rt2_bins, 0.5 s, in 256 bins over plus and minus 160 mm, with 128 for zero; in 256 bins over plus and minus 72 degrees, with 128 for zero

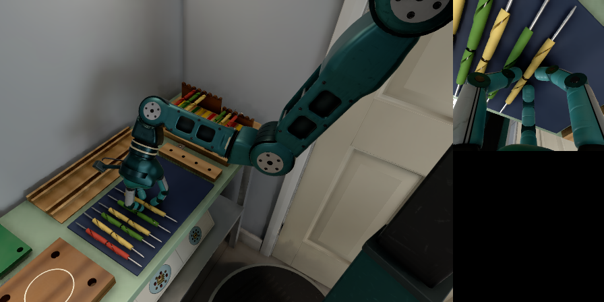R 362 273 21, 0 0 -100, 43 -90 0, 22, tips 0 -20 152, 17 10 152, -17 10 152. Base. Camera -108 453 653, 54 -50 -67, -60 -79 10

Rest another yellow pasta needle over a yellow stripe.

0 128 127 128 128 128 128 228 128 131 128 126 126 128 131 126 128 128 128 128
